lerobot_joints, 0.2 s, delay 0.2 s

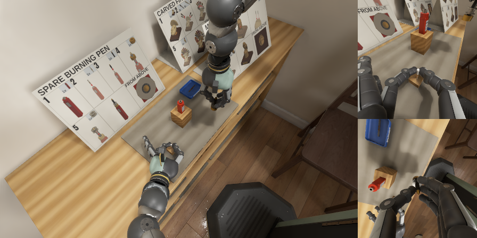R joints 94 21 -113 105 -71 0 -34, 455 -86 184, -4 -4 -100, -89 -46 6, 7, tips 0 -12 145, 23 9 147, 0 13 148, -23 9 147. L joints -2 34 -22 91 -39 4 104, 497 109 64, 47 -77 -43, -86 -51 -3, 1, tips 0 11 145, 23 -96 135, 0 -7 147, -23 -91 138. Torso joints 874. Base. Camera 266 284 717, 37 -37 -85, -75 -66 -5
{"right_j1.pos": 94.0, "right_j2.pos": 20.6, "right_j3.pos": -112.7, "right_j4.pos": 104.9, "right_j5.pos": -70.7, "right_j6.pos": 0.3, "right_j7.pos": -34.3, "right_grip.pos": 5, "right_thumb_x.pos": 0.0, "right_thumb_y.pos": -12.0, "right_thumb_z.pos": 145.4, "right_index_x.pos": 23.0, "right_index_y.pos": 9.3, "right_index_z.pos": 146.6, "right_middle_x.pos": 0.0, "right_middle_y.pos": 12.5, "right_middle_z.pos": 147.7, "right_ring_x.pos": -23.0, "right_ring_y.pos": 9.2, "right_ring_z.pos": 146.7, "left_j1.pos": -1.7, "left_j2.pos": 33.7, "left_j3.pos": -22.1, "left_j4.pos": 91.0, "left_j5.pos": -38.8, "left_j6.pos": 3.8, "left_j7.pos": 104.4, "left_grip.pos": 1, "left_thumb_x.pos": 0.0, "left_thumb_y.pos": 11.4, "left_thumb_z.pos": 144.6, "left_index_x.pos": 23.0, "left_index_y.pos": -95.8, "left_index_z.pos": 134.8, "left_middle_x.pos": 0.0, "left_middle_y.pos": -7.1, "left_middle_z.pos": 146.8, "left_ring_x.pos": -23.0, "left_ring_y.pos": -91.5, "left_ring_z.pos": 138.3, "t1.pos": 873.9, "forward.pos": 0.0, "left.pos": 0.0, "turn_left.pos": 0.0}

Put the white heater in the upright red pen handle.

{"right_j1.pos": 94.0, "right_j2.pos": 20.6, "right_j3.pos": -112.7, "right_j4.pos": 104.9, "right_j5.pos": -70.7, "right_j6.pos": 0.3, "right_j7.pos": -34.2, "right_grip.pos": 0, "right_thumb_x.pos": 0.0, "right_thumb_y.pos": -9.7, "right_thumb_z.pos": 145.0, "right_index_x.pos": 23.0, "right_index_y.pos": 9.4, "right_index_z.pos": 146.6, "right_middle_x.pos": 0.0, "right_middle_y.pos": 8.9, "right_middle_z.pos": 146.5, "right_ring_x.pos": -23.0, "right_ring_y.pos": 9.3, "right_ring_z.pos": 146.7, "left_j1.pos": -2.4, "left_j2.pos": 34.7, "left_j3.pos": -21.0, "left_j4.pos": 94.4, "left_j5.pos": -39.5, "left_j6.pos": 2.2, "left_j7.pos": 106.6, "left_grip.pos": 0, "left_thumb_x.pos": 0.0, "left_thumb_y.pos": 6.6, "left_thumb_z.pos": 143.1, "left_index_x.pos": 23.0, "left_index_y.pos": -89.7, "left_index_z.pos": 139.1, "left_middle_x.pos": 0.0, "left_middle_y.pos": 1.1, "left_middle_z.pos": 143.8, "left_ring_x.pos": -23.0, "left_ring_y.pos": -93.1, "left_ring_z.pos": 137.3, "t1.pos": 873.9, "forward.pos": 0.1, "left.pos": 0.0, "turn_left.pos": 0.0}
